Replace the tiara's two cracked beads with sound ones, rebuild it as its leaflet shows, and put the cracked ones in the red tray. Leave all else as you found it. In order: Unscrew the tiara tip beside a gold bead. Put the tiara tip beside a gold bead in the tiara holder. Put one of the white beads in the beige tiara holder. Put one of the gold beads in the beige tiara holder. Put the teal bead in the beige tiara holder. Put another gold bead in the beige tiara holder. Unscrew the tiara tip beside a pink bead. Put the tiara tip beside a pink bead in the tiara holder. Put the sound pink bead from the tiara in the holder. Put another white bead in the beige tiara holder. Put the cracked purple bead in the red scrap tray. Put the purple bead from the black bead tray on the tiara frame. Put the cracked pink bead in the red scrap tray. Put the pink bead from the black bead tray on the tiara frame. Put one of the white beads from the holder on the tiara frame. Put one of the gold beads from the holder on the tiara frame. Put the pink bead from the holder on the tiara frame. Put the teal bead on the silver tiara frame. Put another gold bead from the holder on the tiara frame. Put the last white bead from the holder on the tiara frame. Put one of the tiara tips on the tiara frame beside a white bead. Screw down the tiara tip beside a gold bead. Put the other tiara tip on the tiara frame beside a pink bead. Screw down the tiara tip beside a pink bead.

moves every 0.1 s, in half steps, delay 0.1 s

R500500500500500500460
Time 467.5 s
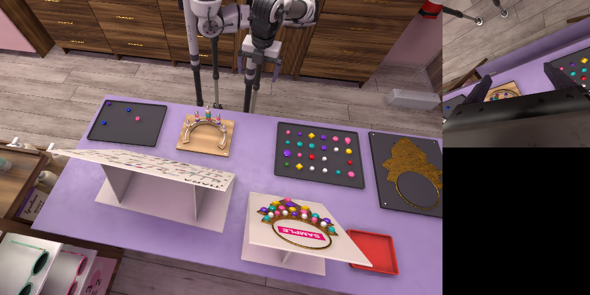C561 R529643400499600500593501464110e578626464

R490498493500484500460e499472504
R476496485500460500460e493432507
R453494471500442500500e483388500
R427492460500436500460e474376475
R410492452500436500460e468390444
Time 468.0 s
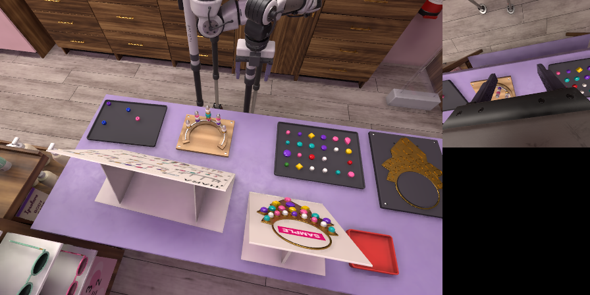C561 R523642396500600500600500492077e576614465

R406494447499436501460e468424418
R406494447499436501460e468448407
R406492447499434501460e469476391
R410496449499434501467e466490391
R417502450499436501500e466502397
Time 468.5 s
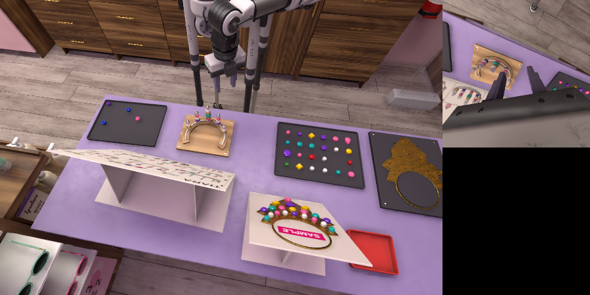C561 R499640383500600500588500548037e568595444

R437510461499436501500e469500425
R457516475499436501500e481510448
R477518486500436500500e488502475
R490514493500436500500e497512483
R497508497500450500500e503518489
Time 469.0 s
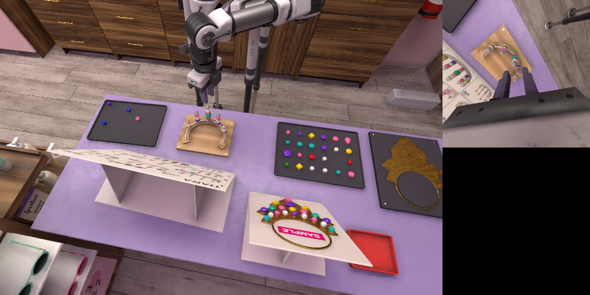C561 R487644376500600500549500587026e561595426

R499504499499476501500e504518493
hold
hold
hold
R499502501
R496516501
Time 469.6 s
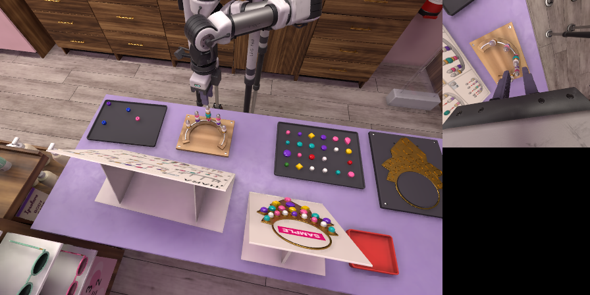C561 R487644376500600499534501594026e562597425

R492530500
R492542500
R497546500
R500540503
R501528501500500500474
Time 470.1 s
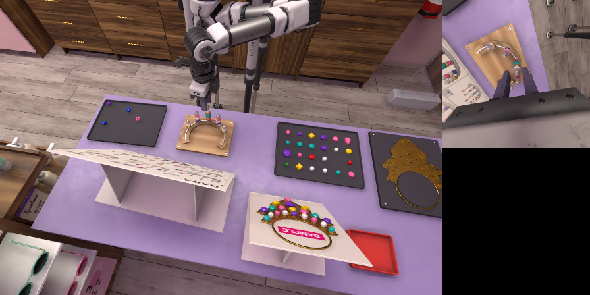C561 R485653376500600499534500594026e562600423

R500514500
R500506497
hold
hold
hold
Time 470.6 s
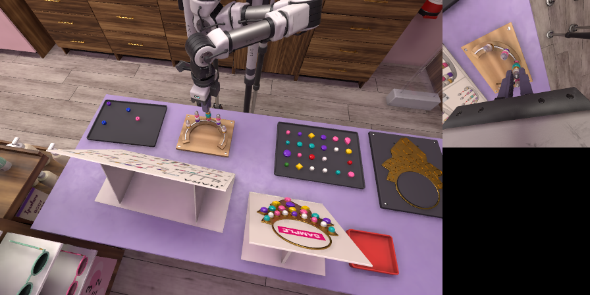C561 R486656376500600500534500594013e562602423

hold
R501500499500456500500
R501500499500412500500e499490504
R501500499499388499500e499490504
R501500499500388500500e501506499
R503502500500388500500e500496503
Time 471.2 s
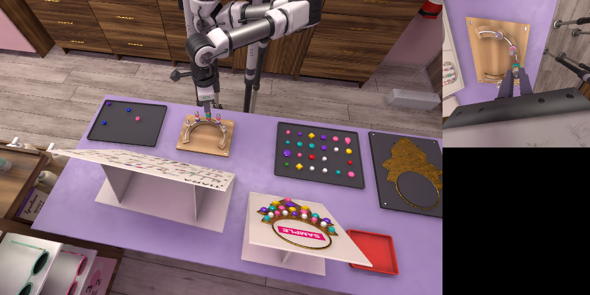C561 R486656376501600500476501597013e562600424

R501502499500388500500e501506499
R501502501500388500500e497492503
R500502500500388500500e500500500
R500502500500388500500e499496501
R500502500501388499500e501506496
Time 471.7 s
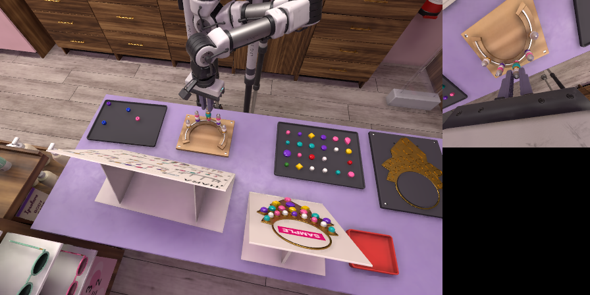C561 R486656376501600500406501534013e562600424

R500502500501388501500e499496501
R499502501500388500500e501502499
R499502501500388500500e500498500
R499502501500388500500e500504497
R497502500501388501500e499500499
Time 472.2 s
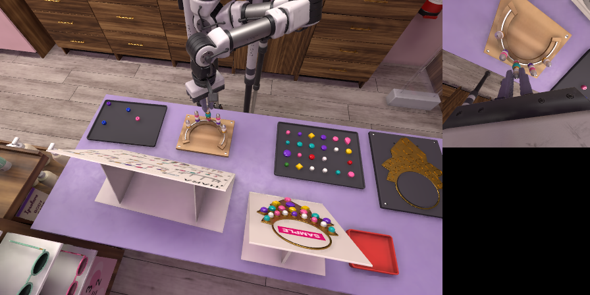C561 R486656376500600500420500440013e562600424

R497502500500388500500e500504497
R497502500500388500500e499500499
R496502499500394500514
R496502499500422500509
R496502499500454500500
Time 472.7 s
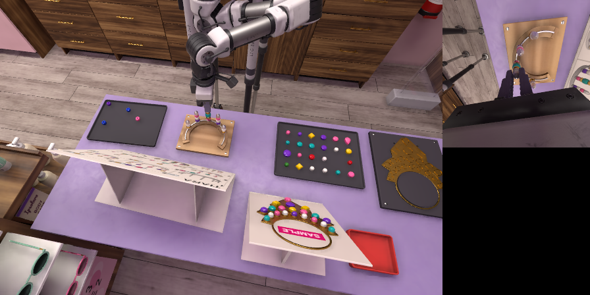C561 R486656376500600501503501400013e562598425

R496502496499480501500
R497502497
hold
hold
hold
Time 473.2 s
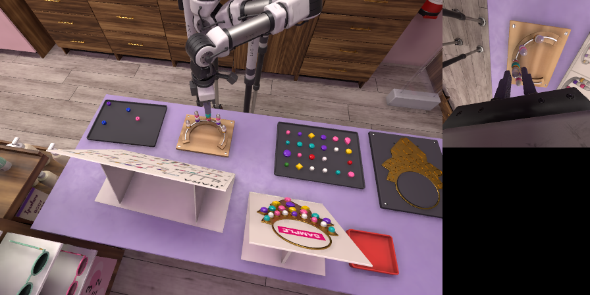C561 R485656375500600500516500401022e561595426

hold
R500500500500544500500
R500498500500590500500e510546482
R499500501500612500500
R500500500501612499500
R500500500501614499500
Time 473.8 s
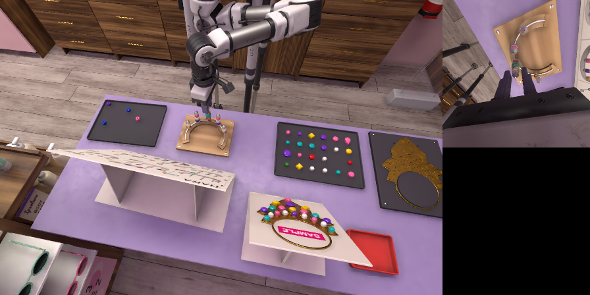C561 R485656376500600500458500409022e563602423

R500500500500614500500
R500502500500614500500
R500500500500612500500e501520493
R500500500500612500500e501514496
R500500500500614500500e500500500
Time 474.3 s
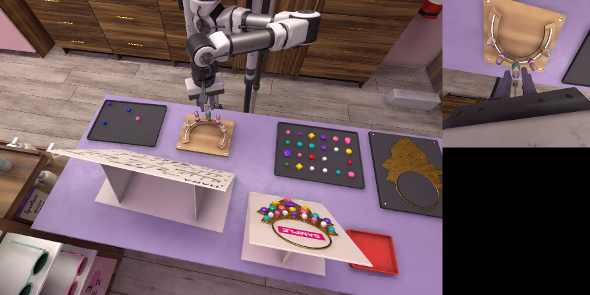C561 R485656376501600500401501486022e563612419

R500500500500614500500e500500500
R500500500500614500500e500500500
R499500501500614500500e499494501
R499500501500614500500
R500500500500612500500e499494501
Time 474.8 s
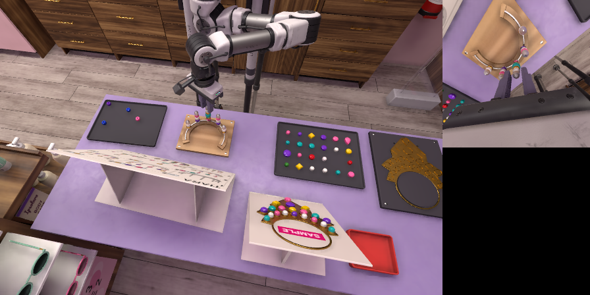C561 R486656376501600500435501576022e563612419

R500500497500612500500
R501498499500612500500e500494503
R500500500500614500500e501500501
R501500501500614500500e500502500
R500500500500614500500e500500500
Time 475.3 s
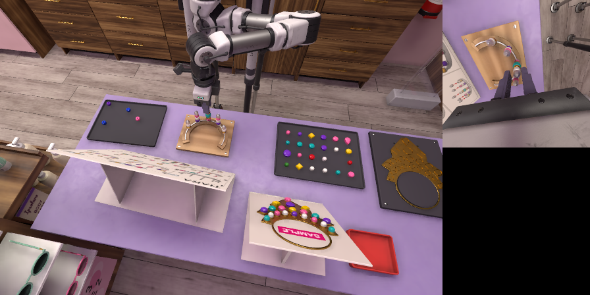C561 R486656376500600499528501596022e563612419

R500500500500614500500e499502499
R500500500500612500500e497488503
R500500500500612500500
R500500500500614500500e499500499
R500500500500614500500e499500499
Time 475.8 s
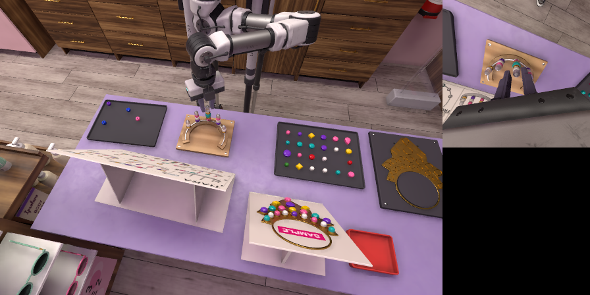C561 R486656375499600499596501529022e563612419

R501500499500614500500e499500499
R501500499500614500500e499494501
R500500500500608500478
R500500500499578499500
R500502500500546500500
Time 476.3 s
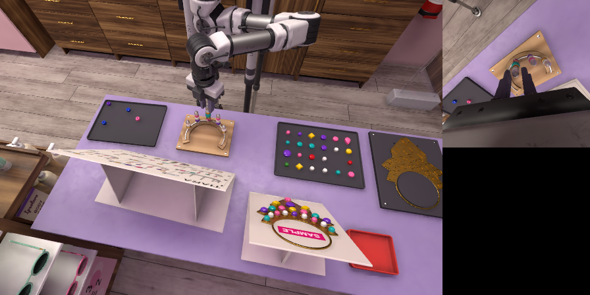C561 R486656375499600500578501437022e563613419

R500502500500520500500
R500500500
hold
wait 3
R501500499500456500500
R501500499500410500500e499458516
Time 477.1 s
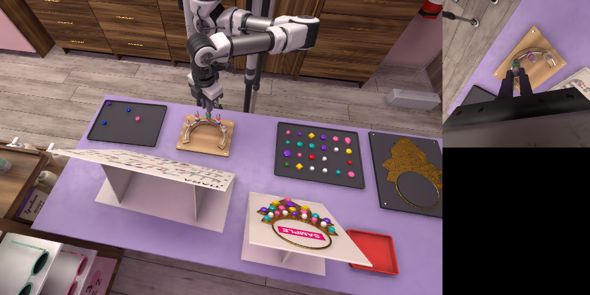C561 R486656375499600500569501428013e563615418

R501500499500388500500
R500500500500386500500
R500500500500386500500
R500500500500386500500
R500500500500386500500
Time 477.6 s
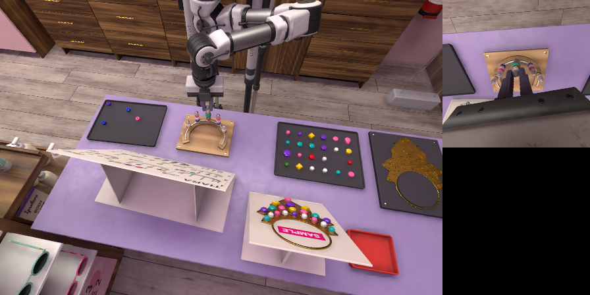C561 R486656375499600500600501508013e563605422

R500500500500386500500e496480507
R500500500500388500500e497490503
R501500499500388500500e500506497
R499500499500386500500e499498499
R499500499500386500500e499504496
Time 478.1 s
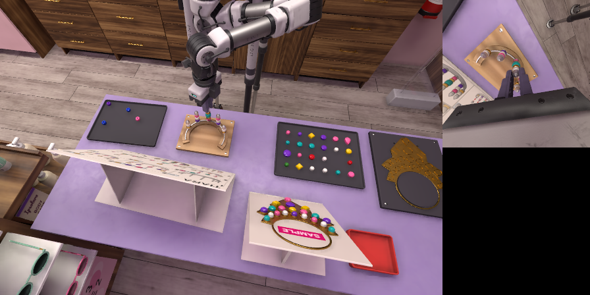C561 R486656376500600499547501588013e562599424

R497500497500386500500e500508494
R497500497500388500500e501506496
R497500497500388500500e499492501
R497500497499386501500e499496501
R499500496499386501500e501508499
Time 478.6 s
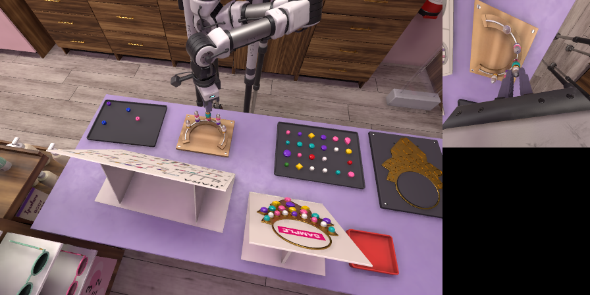C561 R486656376501600500452500588013e562599424

R499500496499386501500e501506499
R499500496499386499500e501506496
R499502496499386499500e500502497
R499502496499386499500e499492501
R499502496499386501500e500496503
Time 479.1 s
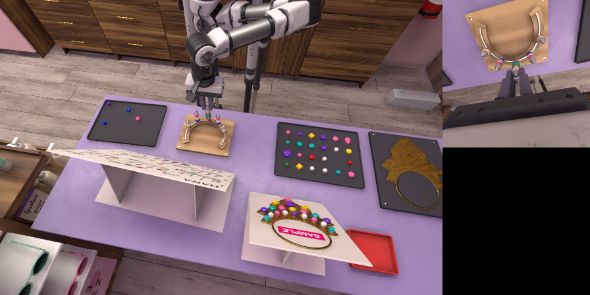C561 R486656376501600501400501506013e562600424

R499502496499388501500e501508499
R500502494497388500500e501508499
R500500494499386499500e499494501
R501500496499386499500e499494501
R500500497500386500500e497484506
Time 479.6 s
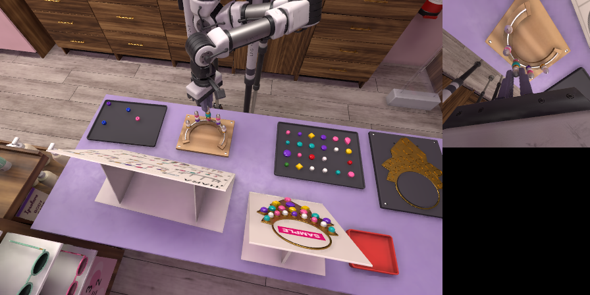C561 R485656376500600501440501420013e562600424

R500500497499392501514
R501500499500420500509e493472513
R501500499499454499500e499496501
R501500499499480499500
hold
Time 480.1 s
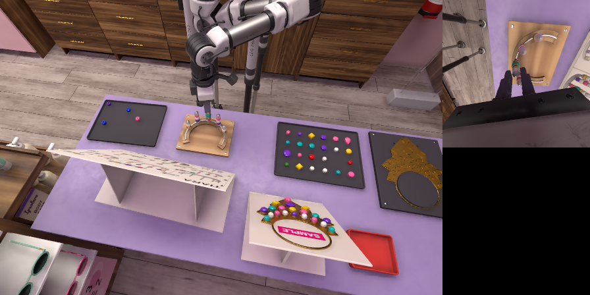C561 R485656375500600501513501401022e561595425

hold
hold
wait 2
R499500499500546500500
R499500499500590500500
R500502500501612501500e511556480
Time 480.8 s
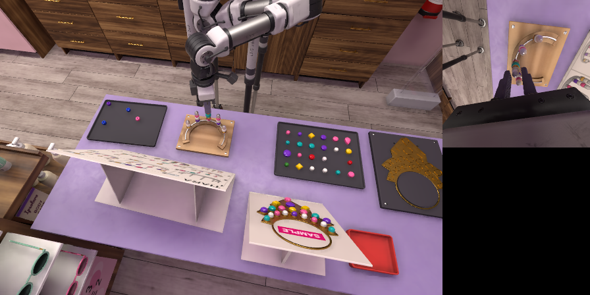C561 R485656375500600500506500400022e561597425

R501502501500612500500
R501500501500612500500
R500500500500614500500
R500500500500614500500
R500500500500614500500e500514494
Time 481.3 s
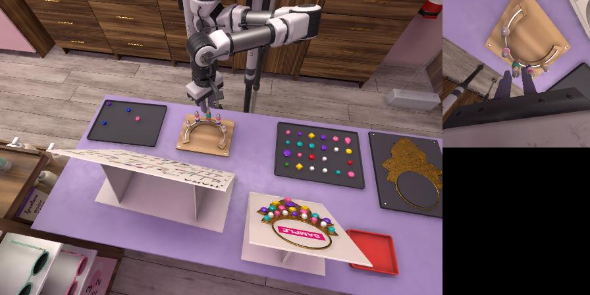C561 R485656376500600501420500440022e563609420

R501500501500612500500
R500500500500612500500e500492503
R500502500500614500500
R500500500499614499500e499492501
R500500500500614500500e500498500
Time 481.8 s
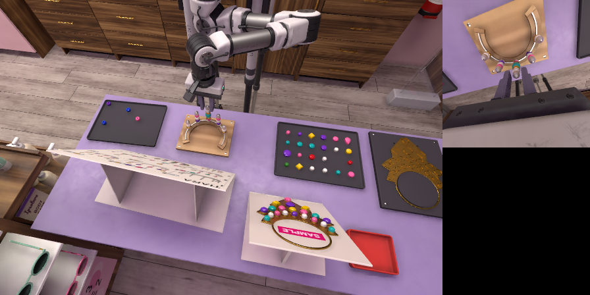C561 R486656376501600500406501535022e563612419

R500498500500612500500e500500500
R500500500501612501500e501500501
R497502500500614500500
R499502499500614500500e500496500
R499502499500614500500e500500500
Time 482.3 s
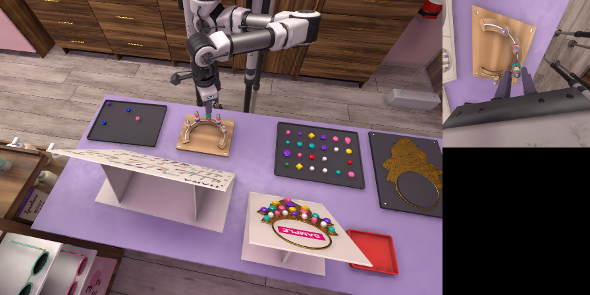C561 R486656376501600500478501598022e563612419

R501500499500612500500e500494503
R500500500500614500500e500500500
R500500500500614500500e499500499
R500500500500614500500e499494501
R500500500500612500500
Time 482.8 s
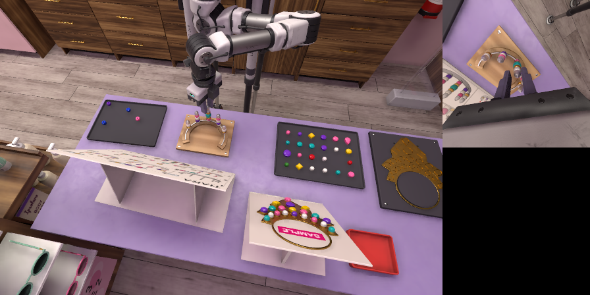C561 R486656375500600499571501571022e563612419

R501500501500612500500e500496503
R500500503500614500500e500502500
R500500503500614500500e500492503
R500500500500614500500e500500500
R501500499500608500478
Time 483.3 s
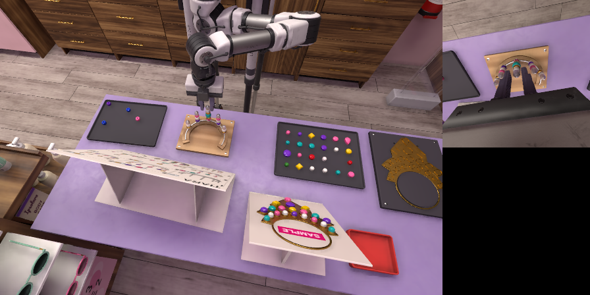C561 R486656375499600500598501479022e564612419

R500500500500578500500
R499500501500546500500
hold
R500500500500506500500
hold
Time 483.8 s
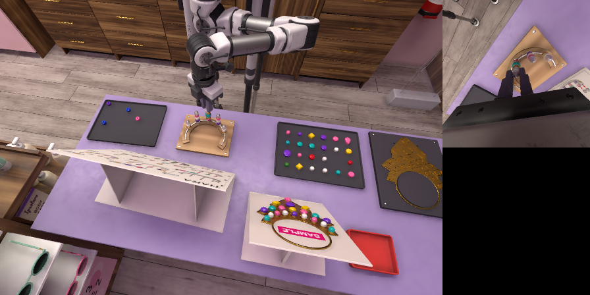C561 R485656376499600500569501428013e563616418

hold
hold
hold
R500500500499456499500
R499500501499412499500e500460514
R499500501500388500500
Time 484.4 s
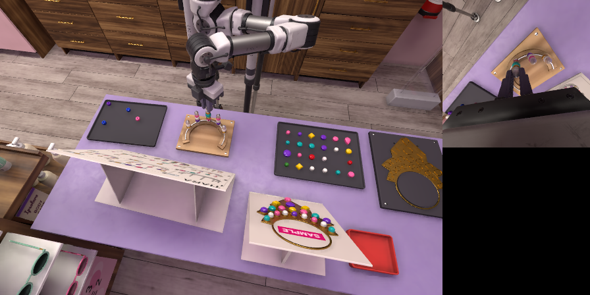C561 R486656375499600500582501442013e563615418

R500500500500386500500
R499500499501386501500
R499500499500388500500e492448517
R499500499500388500500e490454516
R497500497500386500500e496482504
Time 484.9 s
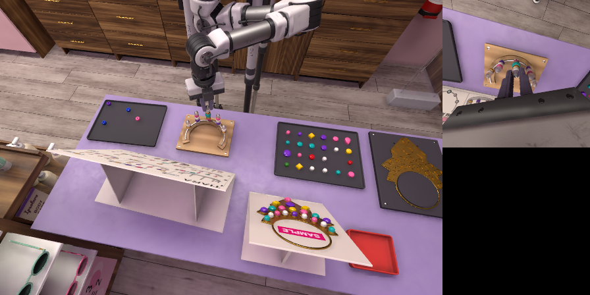C561 R486656375500600499593500537013e563603423

R499498499500386500500e499496501
R499498499499388501500e500502500
R499498499499388501500e500498503
R499500499499386501500e501506499
R497500497500386500500e501502499
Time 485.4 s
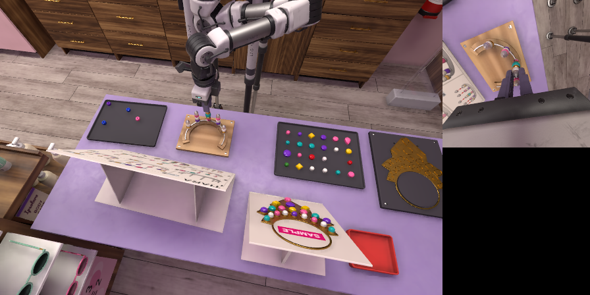C561 R486656376501600500519500598013e562600424

R497500497500386500500e500504497
R497500497499386501500e499496501
R497500497497386500500e500504497
R497500494499388499500e500500497
R497502494500388500500e501506496
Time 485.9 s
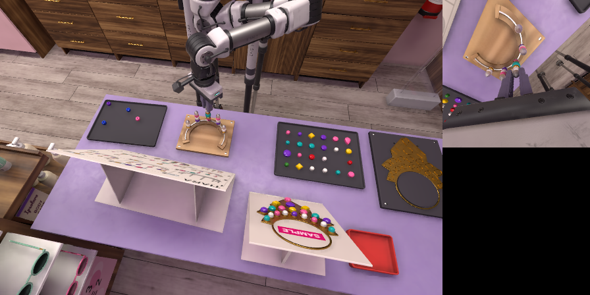C561 R486656376501600500428501569013e562599424

R499502496499386501500e499498501
R499502496497386500500e503506500
R499502496497386500500e501502501
R499502496497388500500e501506499
R499500496499386499500e500498500
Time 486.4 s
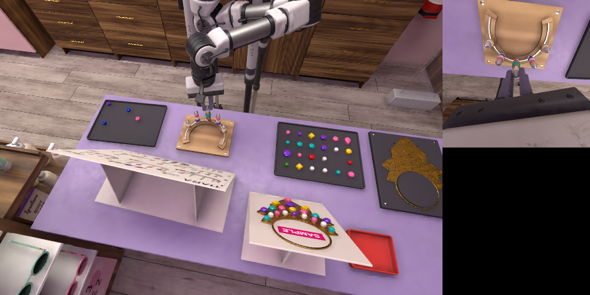C561 R485656376501600501403501477013e562600424

R500500497500386500500e501504499
R500500497500386500500e501498501
R500500497500388500500e501504499
R500500497499388499500
R501500499499392499514e493470513
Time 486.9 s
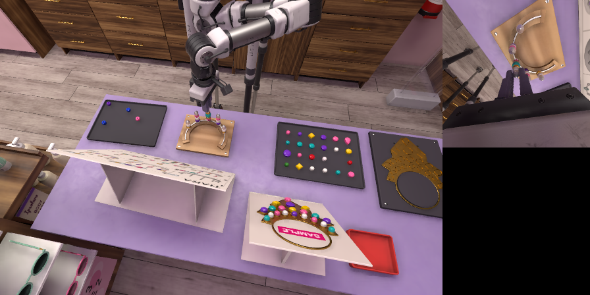C561 R485656376500600501467501406013e562600424

R500500500499420499509
R500500500500454500500
R499498499500480500500
hold
hold
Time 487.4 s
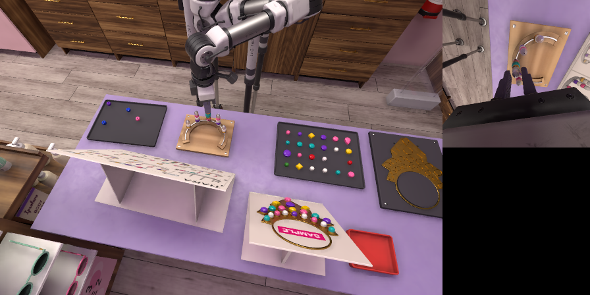C561 R485656376500600501517501401022e560594426

hold
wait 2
R500500500500546500500
R500500500500590500500
R500502500500612500500
R500502500500612500500
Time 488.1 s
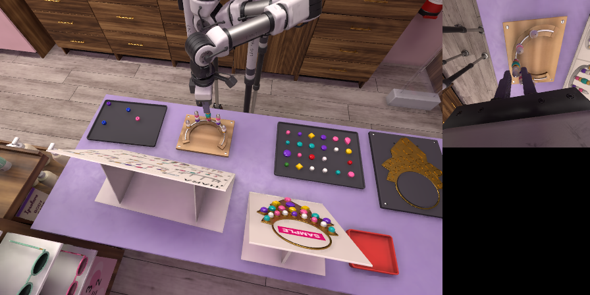C561 R485656376500600501486501401022e561598425

R500500500500614500500e508552480
R501500501500614500500
R501500499500612500500
R501500499500612500500e501526490
R501502499500614500500e499508496
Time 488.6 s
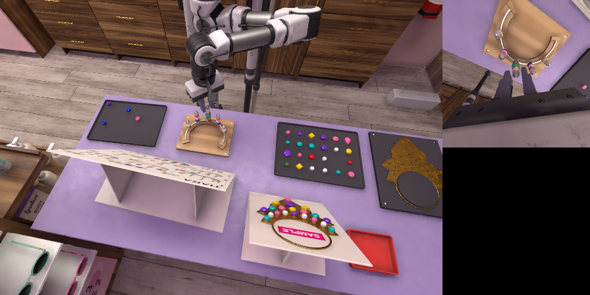C561 R485656376500600501410501457022e563610420

R501502499500614500500e500508497
R500500500500612500500e500500500
R500500500500612500500
R499500501500614500500e500492503
R499500501500614500500
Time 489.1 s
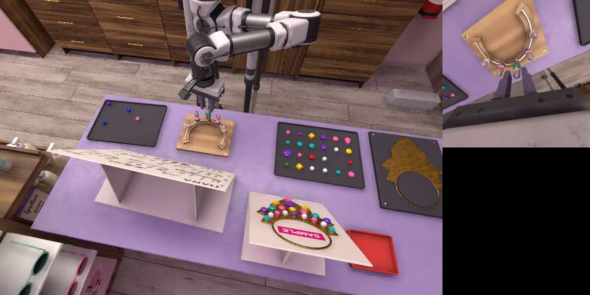C561 R486656376501600500415501552022e563612419

R500498500500614500500e500492503
R500498500500614500500e501500501
R501498499500612500500e500500500
R501500501500612500500e500496503
R500502500500614500500
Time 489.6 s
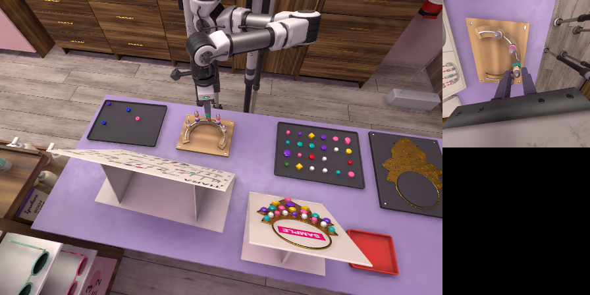C561 R486656376501600499498501600022e563612419

R500500500500614500500e499494501
R500500500500614500500e500502500
R501498501500612500500e501494504
R500500500500614500500e500500500
R500500500500614500500e499500499
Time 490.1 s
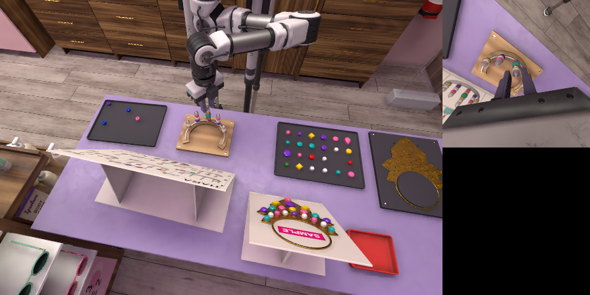C561 R486656376499600499583501556022e564612420

R500500500500614500500e500500500
R500500500500612500500
R500500500500612500500e498522490
R499500501500608500478
R500500500500580500500
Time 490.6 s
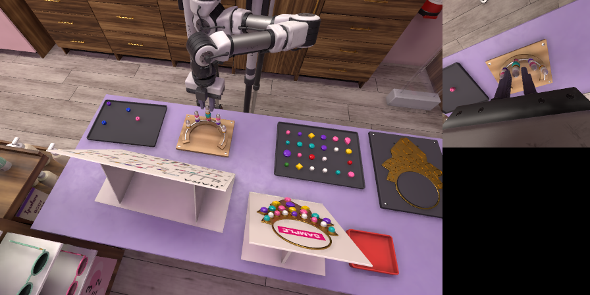C561 R486656375499600500592501460022e564615419

R500502500499546499500
R500502500499518499500
hold
hold
R500500500500500500500
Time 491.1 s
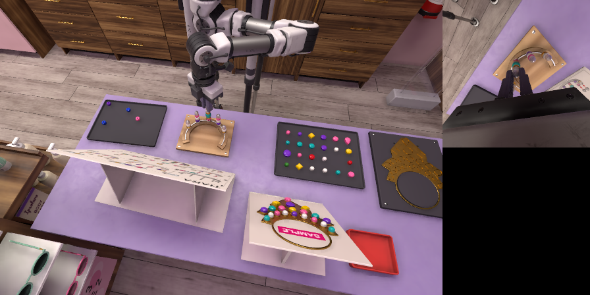C561 R486656376499600500569501428013e563618417

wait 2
R500502500500456500500
R500502500500412500500
R500502500500388500500
R500502500500388500500
R500502500500386500500
